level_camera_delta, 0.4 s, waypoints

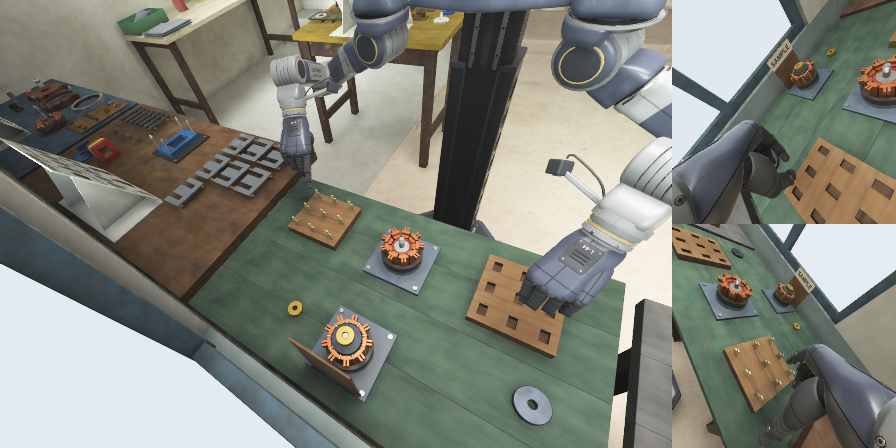R -157 513 613, 0 100 0, -4 0 -100, 71, tips 15 -12 123, 16 105 124, 6 43 77, -10 40 66, -21 39 59. L 246 509 221, 0 100 0, 84 0 54, 5, tips 15 -33 124, 16 -61 125, 7 -44 74, -10 -40 66, -22 -39 60. Base. Camera 1441, -13 77 63, 99 17 0

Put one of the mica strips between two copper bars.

R504504482500507500477t500516501i499481501m500501498r500500500l500500499 L500500500500500500499t500500500i500501500m500500500r500500500l500500500 B500500500
